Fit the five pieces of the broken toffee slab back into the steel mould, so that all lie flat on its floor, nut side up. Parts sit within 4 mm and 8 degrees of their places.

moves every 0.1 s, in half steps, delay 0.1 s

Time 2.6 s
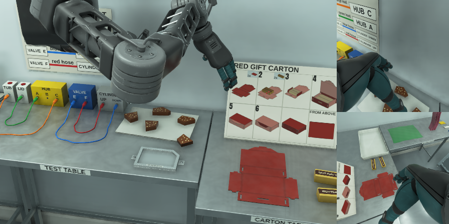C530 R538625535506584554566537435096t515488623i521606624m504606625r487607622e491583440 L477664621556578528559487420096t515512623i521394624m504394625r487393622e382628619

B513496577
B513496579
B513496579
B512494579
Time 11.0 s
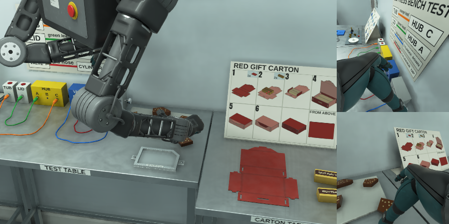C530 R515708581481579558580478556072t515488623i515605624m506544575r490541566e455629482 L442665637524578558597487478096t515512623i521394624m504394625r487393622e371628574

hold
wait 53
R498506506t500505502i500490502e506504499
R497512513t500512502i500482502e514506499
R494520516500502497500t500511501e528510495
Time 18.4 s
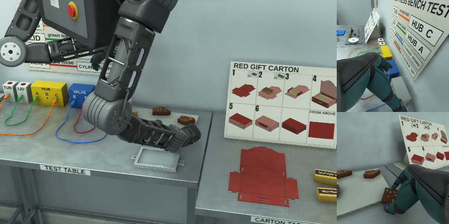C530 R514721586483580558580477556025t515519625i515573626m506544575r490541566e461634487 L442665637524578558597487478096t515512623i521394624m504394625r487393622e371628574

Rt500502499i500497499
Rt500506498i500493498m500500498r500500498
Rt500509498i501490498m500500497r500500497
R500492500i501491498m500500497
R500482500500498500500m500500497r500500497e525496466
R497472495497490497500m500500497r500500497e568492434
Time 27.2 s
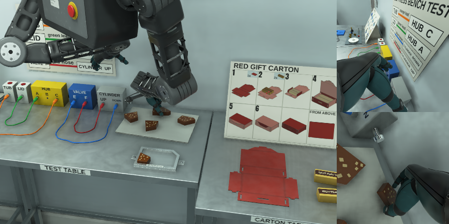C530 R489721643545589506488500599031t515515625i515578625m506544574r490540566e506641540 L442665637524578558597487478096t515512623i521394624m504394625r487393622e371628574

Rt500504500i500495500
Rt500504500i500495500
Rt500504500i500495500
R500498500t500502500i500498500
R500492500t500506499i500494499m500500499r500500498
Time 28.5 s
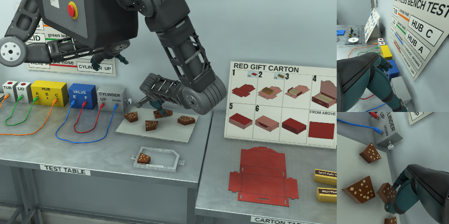C530 R491713622541589521454500589023t515520624i515572625m506544568r490540560e529637519 L442665637524578557597487478096t515512623i521394624m504394625r487393622e371628574

R517502374500442500500
R517502376500442500500m500500497r500501498
R519500378499442502500
R519502378499442502500
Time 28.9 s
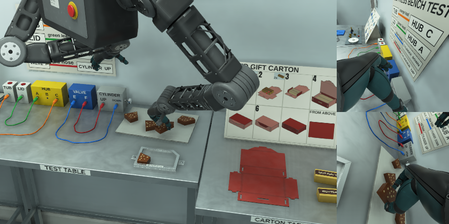C530 R494713595529589536421500561023t515520625i515572625m506544565r490541557e547622503 L442665637524578557597487478096t515512623i521394624m504394625r487393622e371628574

R519506378499444502500t500509498m500501499r500501499
R518508382499444502500
R519508390500448500500
R518508416498460499500
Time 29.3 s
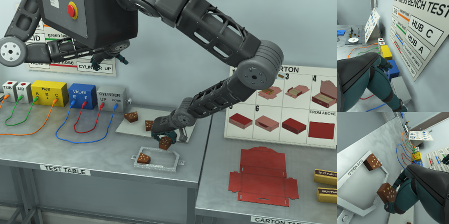C530 R496713569510589545403500523023t515520624i515572625m506544563r490542556e560605500 L442665637524578558597487478096t515512623i521394624m504394625r487393622e371628574

R512508442497472500500
R507506472497486500500
hold
hold
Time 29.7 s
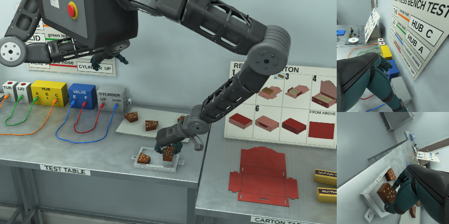C530 R499714556501589546400500502023t515520624i515572625m506545563r490542556e564598503 L442664637524578558597487478096t515512623i521394624m504394625r487393622e371628574

hold
R502504501496498502500
R502508504493496502500
R502510507494498501500
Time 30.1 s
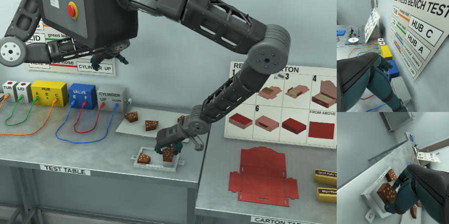C530 R499715555500590545400499501023t515520624i515572625m506545563r490542556e565598505 L442665637524578558597487478096t515512623i521394624m504394625r487393622e371628574

R502512501496500499500
R501514498
R500518500
R500518500
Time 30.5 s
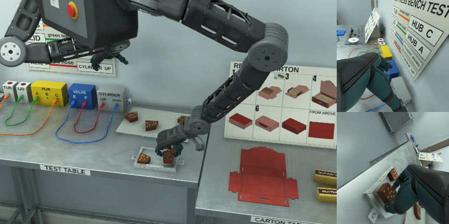C530 R499718556500591542400499500023t515520624i515572625m506545563r490542556e565599510 L442665637524578558597487478096t515512623i521394624m504394625r487393622e371628574

R500512497
R508506496
R511504493
R508502494
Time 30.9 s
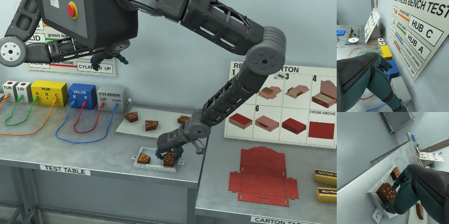C530 R500720556500591542400500500023t515520624i515572625m506545563r490542556e564601509 L442664637524578558597487478096t515512623i521394624m504394625r487393622e371628574

hold
R504502498
hold
hold
R501500498
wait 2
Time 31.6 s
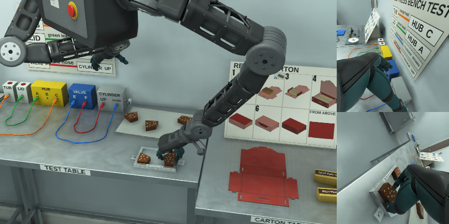C530 R500721555500591542400499500023t514521624i515573626m506545563r490542556e564600509 L442665637524578558597487478096t515512623i521394624m504394625r487393622e371628574

hold
R500500500
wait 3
R503502500t500505500i501493499r500501500
R506502499t500501500i500498500r500501500
Rt500499500i500501500r500499500
R504502501497500500500t500496500i500503500r500499500
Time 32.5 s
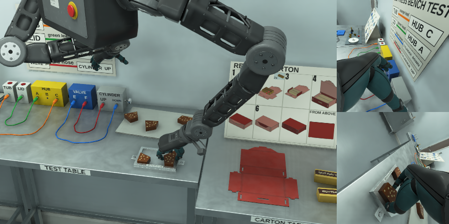C530 R500721555500591542400499500023t514522624i514575626m506545563r490543556e564600509 L442665637524578558597487478096t515512623i521394624m504394625r487393622e371628574

R503492500499500502500t500494500i500503500
R499480504t500496500
R492470516497506500500
R481466539493514499500t501500500m500499504r500499504
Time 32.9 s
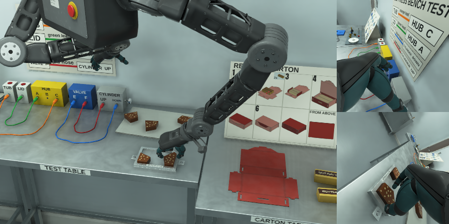C530 R501718555500591541400499501030t514517624i514578626m506545563r490542556e565599509 L442665637524578558597487478096t515512623i521394624m504394625r487393622e371628574

R466478568484524500500t501500500m500500506r500499505
R456492593477534502500i501500499m500500506r500499505
R447496610476538504500m500500506r500499506
R445494610476540506500m500499505
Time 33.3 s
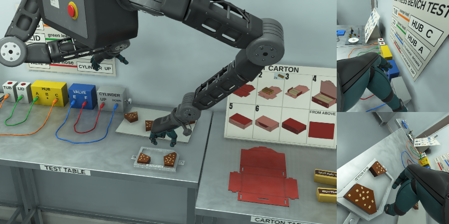C530 R493714571506596528402500522029t515517624i515578625m506544569r490541561e565599521 L442664637524578558597487478096t515512623i521394624m504394625r487393622e371628574

R446496608477542509500t500499500r500500504
R448498605477542509500m500500502
R448500605478540510500
R447500607480540515500
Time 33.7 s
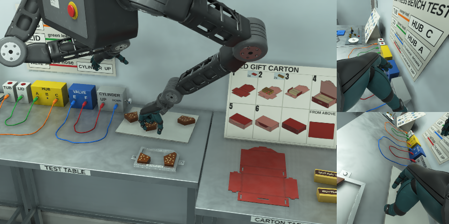C530 R481714594506600508414501551030t515516624i515578625m506543574r490540566e558605541 L442664637524578558597487478096t515512623i521394624m504394625r487393622e371628574

R449496608482542516500
R450490610483542517500e448534543
R454488608485540518500e445548519
R459490599487536518500e443548515
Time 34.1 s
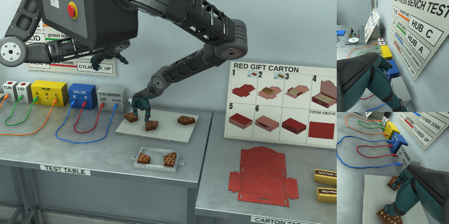C530 R469713618493600493434501575030t515516624i515578625m506544574r490541566e547610555 L442665637524578558597487478096t515512623i521394624m504394625r487393622e371628574

R467494574491528514500
R479498547495520509500
R491500524499510504500
hold
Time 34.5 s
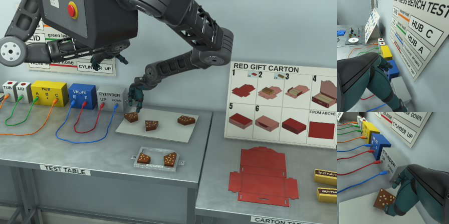C530 R462711632482598489449501586030t515516624i515578625m506544574r490541566e537617559 L442665637524578558597487478096t515512623i521394624m504394625r487393622e371628574

hold
hold
R498506499t501493500i500506500
R497512497t501492500i500508500
R492520494t500493500
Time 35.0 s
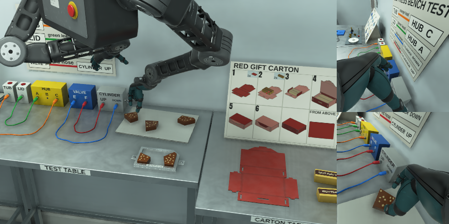C530 R462712632482598489449500586032t515515624i515579625m506544574r490541566e536618559 L442665637524578558597487478096t515512623i521394624m504394625r487393622e371628574

R491528492
R492530494
R494528495
R497522497502500501500
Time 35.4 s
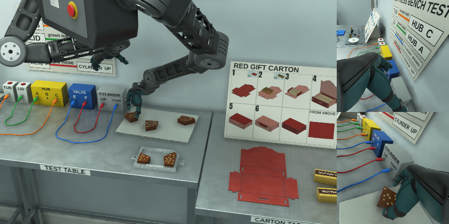C530 R461717631482598489449500586042t515508624i515586625m506544574r490541566e533621559 L442665637524578558597487478096t515512623i521394624m504394625r487393622e371628574

R500516497
hold
hold
hold
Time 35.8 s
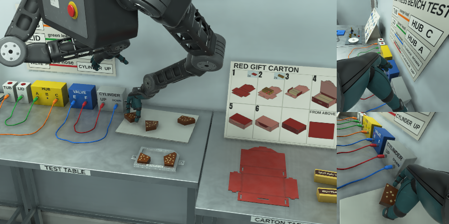C530 R460721630481598490449499586042t515508624i515586625m506544574r490541566e531622559 L442665637524578558597487478096t515512623i521394624m504394625r487393622e371628574

Rt500507500i500494500
hold
Ri500494500
Rt500504500i500495500
Ri500495500
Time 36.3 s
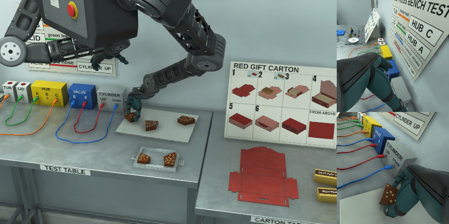C530 R460721630481598490449499586033t515514624i515580625m506544574r490541566e531622559 L442665637524578558597487478096t515512623i521394624m504394625r487393622e371628574

Rt500503500i500495500
Rt501500500i500499500
Rt501504500i501496500m500500499r500500499
Rt501508499i501492499m500500497r500500497
hold
R500496500t500509499i500491499m500500497r500500497
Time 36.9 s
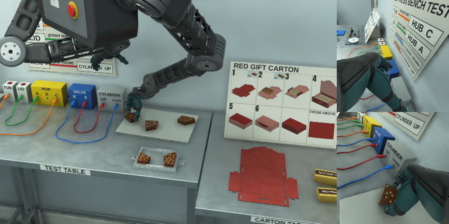C530 R460721630481598490449499586029t515516624i516576625m506544572r490541564e531622559 L442665637524578558597487478096t515512623i521394624m504394625r487393622e371628574

R500488500m500500497r500500497
R499478494499506502500m500500497
R502470486499516502500m500500497r500500497
R504472470498528499500
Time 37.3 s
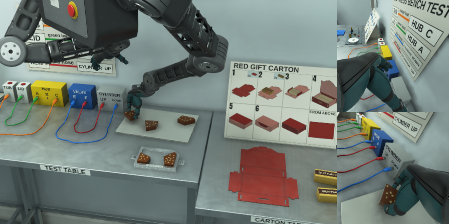C530 R460717629480598490452499588029t515516624i515576625m506544568r490541561e532622557 L442664637524578558597487478096t515512623i521394624m504394625r487393622e371628574

R512480458498544499500m500500497r500501497
R517488449500556500500
R520492441501562498500m500500497r500501498e459556364
R522494440501564498500
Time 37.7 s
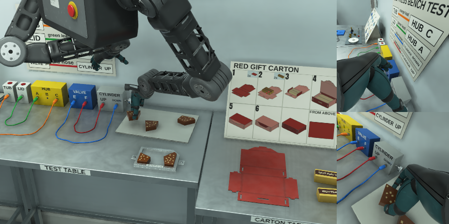C530 R463713620478598496485500599029t515516624i515576625m506544565r490542558e531634534 L442665637524578557597487478096t515512623i521394624m504394625r487393622e371628574

R522498440500566500500t500509499m500501498r499501498
R520502436498566499500
R515502435500564497500e431512408
R514502436501564498500e434506424
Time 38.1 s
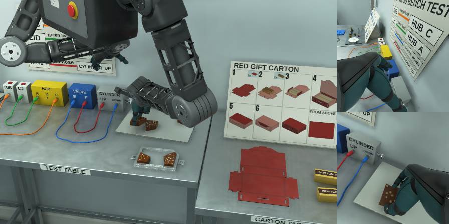C530 R468713607480598506534501594029t514516624i515576625m506545563r489543556e519641508 L442665637524578557597487478096t515512623i521394624m504394625r487393622e371628574

R516502438501566498500e435502435
R514502439498566499500
R513500441498564499500
R513500441500564500500
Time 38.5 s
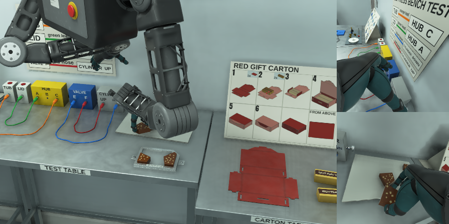C530 R473713594486598515574500567029t514516624i515576625m506545563r489543556e505641493 L442665637524578558597487478096t515512623i521394624m504394625r487393622e371628574

R513500441500564500500
R513502441498564499500e445494478
R513504441498564499500e448494485
R513506441500564500500e448492488
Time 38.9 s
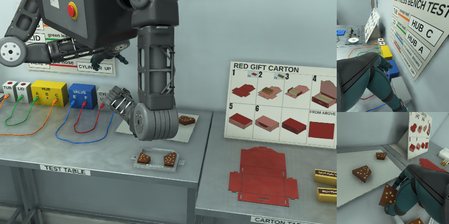C530 R477712581495598520597500525029t514516624i515576625m506545563r489543556e492640485 L442665637524578558597487478096t515512623i521394624m504394625r487393622e371628574

R511510444500562500500e448492493
R509512452498554499500e454494498
R505510465498540499500e467498501
R502506478500524500500
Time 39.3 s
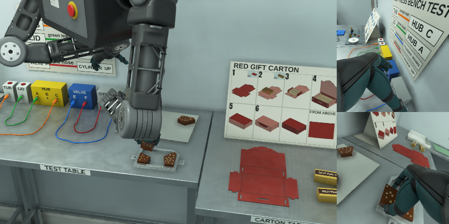C530 R480714569504598521598500482029t514516624i515576625m506545563r489543556e482638483 L442665637524578558597487478096t515512623i521394624m504394625r487393622e371628574

R501502490500510500500
hold
hold
R504502498498500499500
R507504495
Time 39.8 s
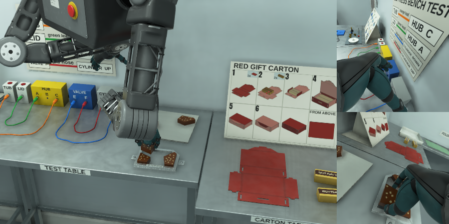C530 R481715567506598521597500475029t514516624i515576625m506545563r489543556e480638483 L442664637524578558597487478096t515512623i521394624m504394625r487393622e371628574

R507506495500502497500
R503506497
R500510500
R501516498
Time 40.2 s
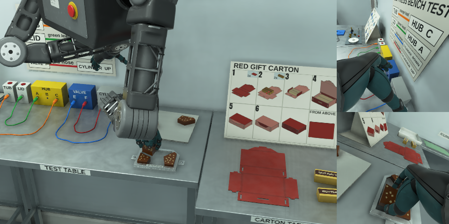C530 R482716566508598520596498474029t514516624i515576625m506545563r489543556e480638483 L442665637524578558597487478096t515512623i521394624m504394625r487393622e371628574

R501520498
R500516500
R495510503
R489504507
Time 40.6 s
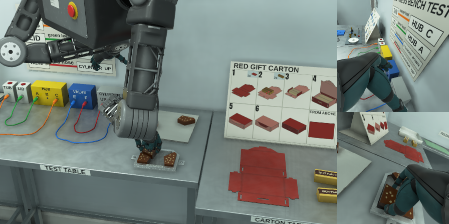C530 R482720566508598520596498474029t514516624i515576625m506545563r489543556e480638484 L442665637524578558597487478096t515512623i521394624m504394625r487393622e371628574

R491502505
hold
hold
Rt500506499i501494499
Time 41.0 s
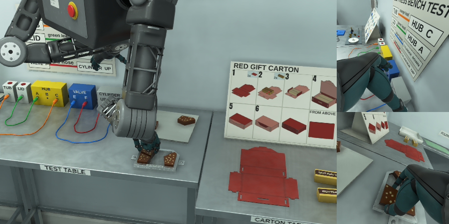C530 R480720567508598520596498474029t514516624i515576625m506545563r489543556e479639485 L442665637524578558597487478096t515512623i521394624m504394625r487393622e371628574

Rt500502500i500498500
R500500500501500498500t500499500i500501500
R500498500t500497500i500503500
R500490500500500500500t500495500i500504500
R500480503499498502500
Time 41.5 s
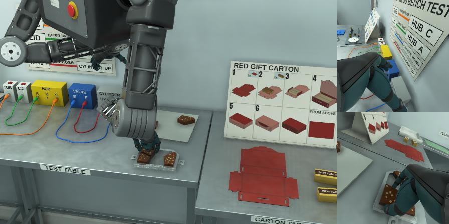C530 R481720567508598521596497474032t514515624i515578625m506545563r489543556e479639485 L442665637524578558597487478096t515512623i521394624m504394625r487393622e371628574

R510470513493490502500t500498500i500503500m500499504r500499504
R523466532487478503500t501500500m500498507r501498506
R538476560482464503500m500498508r501498508e540518533
R547492584475450502500m500500506e552526556
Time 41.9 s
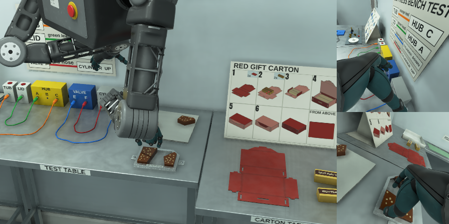C530 R483714570505599516598498482036t514511624i515581625m506544567r490541559e481639485 L442665637524578558597487478096t515512623i521394624m504394625r487393622e371628574

R555498596469442500500m500501504r500500504e555528572
R555500596469440497500m500501503e555522577
R557500597471438494500r500500502e557516582
R557500597471438491500e559510583
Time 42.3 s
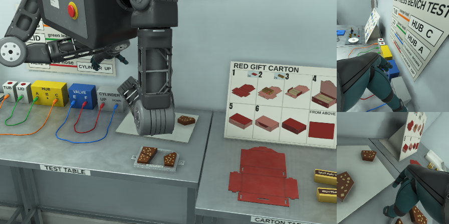C530 R494714589503600496597498523036t515512624i515582625m506544573r490540565e492644499 L442664637524578558597487478096t515512623i521394624m504394625r487393622e371628574

R556498599472438487500e556504586
R554498597474440484500e553496583
R551496589479442482500e549490575
R547492581481444482500
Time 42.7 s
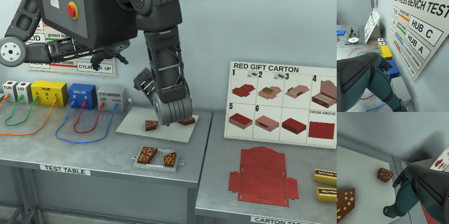C530 R506713610519596479576499565036t515512624i515582625m506544574r490540566e504645518 L442664637524578558597487478096t515512623i521394624m504394625r487393622e371628574

R535492561486456486500
R522494539492472491500
R509496518497486495500
hold
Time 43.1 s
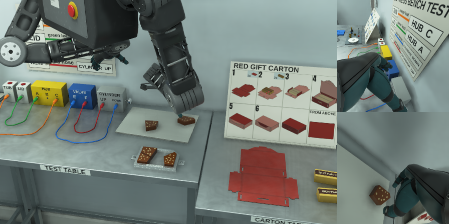C530 R515712624537590478551501586036t515512624i515582625m506544574r490540566e512643529 L442664637524578558597487478096t515512623i521394624m504394625r487393622e371628574

R500500500
hold
R500502500
R498506499
R498512499
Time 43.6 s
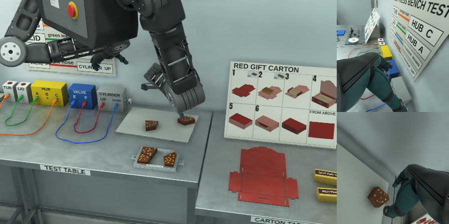C530 R515712625538590478549500587036t515512624i515582625m506544574r490540566e512643530 L442665637524578558597487478096t515512623i521394624m504394625r487393622e371628574

R498520499502500501500
R500526500
R498530499
R497528500501500498500
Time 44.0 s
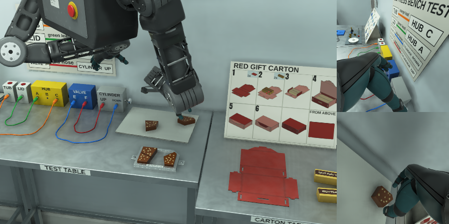C530 R515716624537590478550500587036t515512624i515582625m506544574r490540566e511643530 L442665637524578558597487478096t515512623i521394624m504394625r487393622e371628574

R497522500
R499516502
R500508500
hold
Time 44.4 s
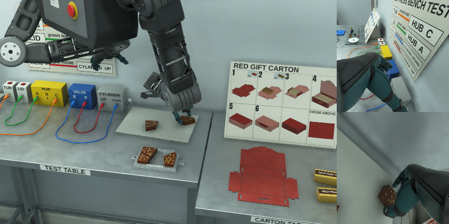C530 R515721624538590479550499587036t515512624i515582625m506544574r490540566e509643532 L442665637524578558597487478096t515512623i521394624m504394625r487393622e371628574

hold
Rt500505500i500495500
hold
Rt500505500i500495500
Rt500504500i500495500
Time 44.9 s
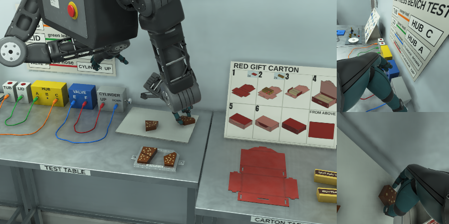C530 R515721624538590479550499587031t515515624i515578625m506544574r490540566e509643532 L442665637524578558597487478096t515512623i521394624m504394625r487393622e371628574

Rt500504500i500495500
Ri500495500
Rt500499500i500499500
Rt500504499i501495499m500500499r500500499
Rt500508499i501491499m500500497r500500497
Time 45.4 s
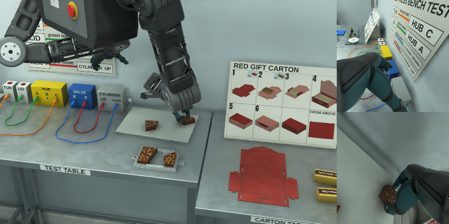C530 R515721624538590479550499587026t515518624i515574626m506544574r490540566e509643532 L442665637524578558597487478096t515512623i521394624m504394625r487393622e371628574

Rt501509499
R500496500t501509499i501492499m500500497r500500497
R500488500t501510499i501491498m500500497r500500497
R496478489m500500497r500500497
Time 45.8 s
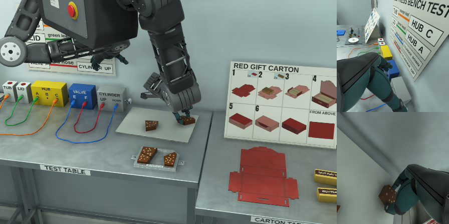C530 R515721624538590479549499587024t515519624i515572626m507544571r490540563e509643531 L442665637524578558597487478096t515512623i521394624m504394625r487393622e371628574

R489472473500498500500m500500497r500500497e518500466
R478474445500494500500
R470480417500490500500m500500497r500501497
R462488395500488500500
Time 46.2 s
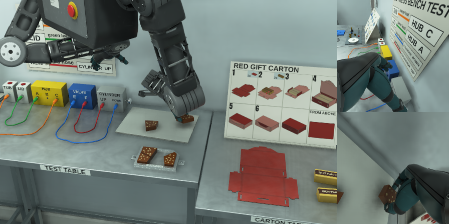C530 R512715618538590480548499588024t515519624i515572625m507544567r490540559e512643524 L442664637524578558597487478096t515512623i521394624m504394625r487393622e371628574

R460492386500488500500m500500497r500501498
R458496384500488500500e517482405
R458500382498490499500m500501498r500501499e518476410
R460504383498490499500
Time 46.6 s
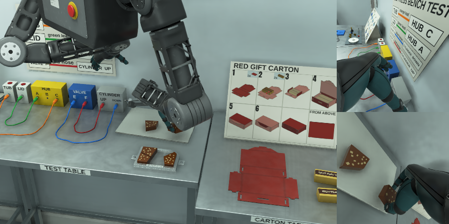C530 R504713594540590484539499592024t515519624i515572625m507544564r490542557e516641502 L442665637524578557597487478096t515512623i521394624m504394625r487393622e371628574

R459508390500488500500
R466510409500490500500
R477508434499494502500
R485504462499496502500
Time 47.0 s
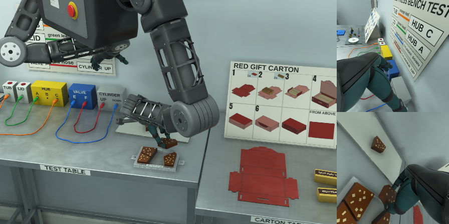C530 R496714571541590487532499595025t515519624i515572625m507545563r490542556e518635485 L442665637524578557597487478096t515512623i521394624m504394625r487393622e371628574

R494502485
hold
hold
hold
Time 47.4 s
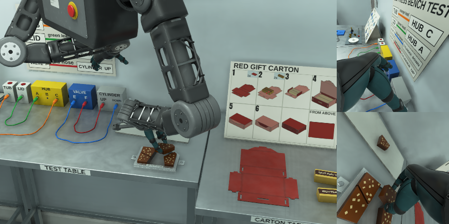C530 R494715566541590488530499595025t515519624i515572625m507545563r490542556e518633482 L442664637524578558597487478096t515512623i521394624m504394625r487393622e371628574

R500502503500502497500
R499504507498502496500
R498504506
R500504503498500499500
